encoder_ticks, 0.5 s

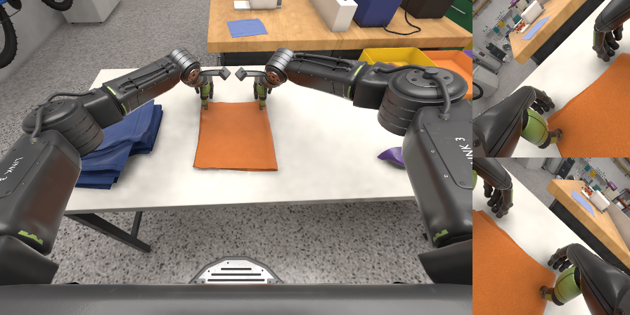R joints 88 17 -105 59 69 -47 48, 678 -86 25, 0 0 -100, 99 14 0, 43, tips 15 18 124, 21 76 126, 4 76 126, -13 77 121, -27 79 110. L joints 77 19 -81 59 55 -57 39, 682 104 24, 0 0 -100, -99 13 0, 44, tips 15 -17 124, 21 -76 125, 4 -77 125, -13 -77 121, -28 -79 110. Torso joints 347. Base. Head 0 55. Camera 97 0 505, 57 0 -82, 0 -100 0
3054,2237,851,2723,2836,1513,2592,43,15,18,124,21,76,126,4,76,126,-13,77,121,-27,79,110,2924,2264,1123,2722,2671,1401,2496,44,15,-17,124,21,-76,125,4,-77,125,-13,-77,121,-28,-79,110,347,0,0,2048,2047,2675

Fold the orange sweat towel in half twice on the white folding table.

3050,2237,850,2722,2832,1516,2593,43,15,17,124,21,75,126,4,76,125,-13,76,121,-27,79,110,2920,2262,1123,2716,2669,1406,2495,44,15,-17,124,21,-76,125,4,-77,125,-13,-77,121,-28,-79,110,347,0,0,2048,2047,2675
